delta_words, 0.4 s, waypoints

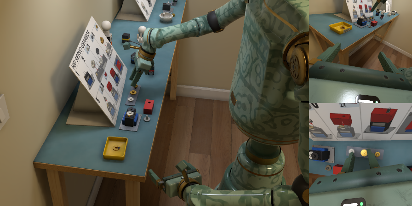R -67 900 1362, -40 92 -7, -15 1 99, 36. L 68 930 893, -40 29 87, 91 4 41, 110. Base. Camera 982, 1 60 80, 100 -2 0

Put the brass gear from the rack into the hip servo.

R down 24 away 8 cw 1 L up 1 B500500500
